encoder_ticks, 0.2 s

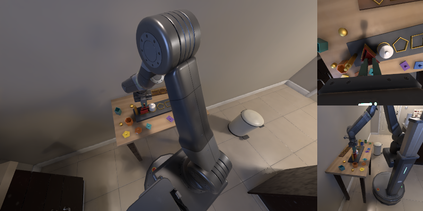R joints -98 41 89 0 50 31, 56 492 928, 0 0 -100, 92 -39 0, 12. Torso joints 485. Base. Head 54 52. Camera -128 64 1519, 36 49 -79, 81 -58 0
932,2513,3065,2047,2614,2399,12,485,0,0,2048,2668,2644

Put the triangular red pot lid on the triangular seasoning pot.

923,2528,3053,2051,2610,2417,0,485,0,0,2048,2667,2644
